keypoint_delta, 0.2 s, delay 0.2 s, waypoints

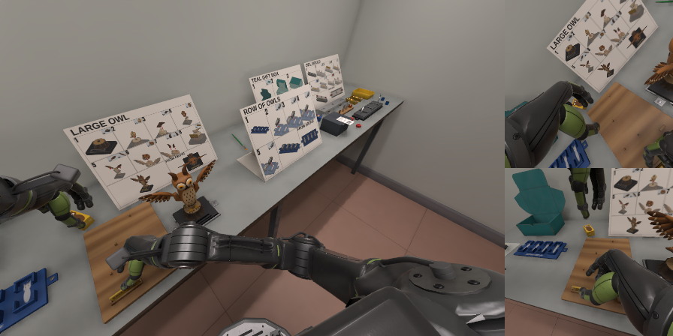R -296 468 141, -54 72 -43, -62 1 79, 15, tips 15 25 125, 15 67 126, 6 43 74, -10 40 66, -21 39 60. L -395 365 239, 1 100 0, 43 0 -90, 41, tips 15 -19 124, 24 -75 125, 6 -75 125, -10 -41 66, -22 -39 59. Base. Camera 552, 0 68 74, 100 0 0

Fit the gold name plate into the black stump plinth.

R497510496491498504498498497t500503500i500497500m500501500r500501500l501500500 L489519493498501495500500506t500501500i500501500m500500500r500500500l500500500 B500500500
